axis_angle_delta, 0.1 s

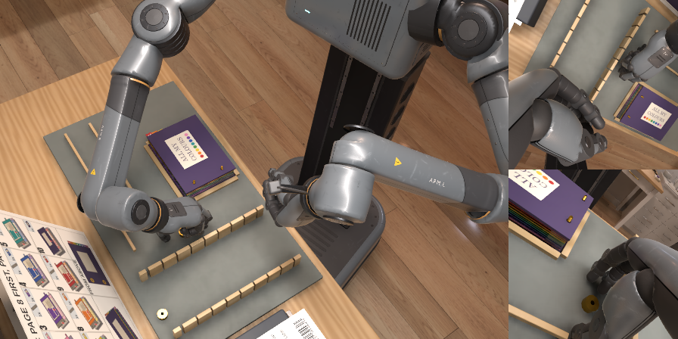R 518 -60 24, 0 0 -100, -93 38 1, 52, tips 17 12 124, 27 83 125, 6 77 124, -13 40 67. L 431 85 258, -50 -79 -36, -34 -20 92, 5, tips 17 -36 124, 24 -58 124, 6 -58 124, -14 -58 121. Camera 903 357 1091, -47 -31 -83, -63 77 6

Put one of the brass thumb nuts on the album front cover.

right position: 0.1 -0.1 -0.2; rotation: -0.40 -0.91 -0.08 0.3; gripper: 4.8; thumb: 0.0 0.5 0.0; index: 0.0 -0.1 0.0; middle: 0.0 -0.1 0.0; ring: 0.0 0.0 0.0
left position: 0.1 0.0 0.0; thumb: 0.1 -0.1 0.0; index: 0.0 0.1 0.0; middle: 0.0 0.0 0.0; ring: 0.0 0.0 0.0
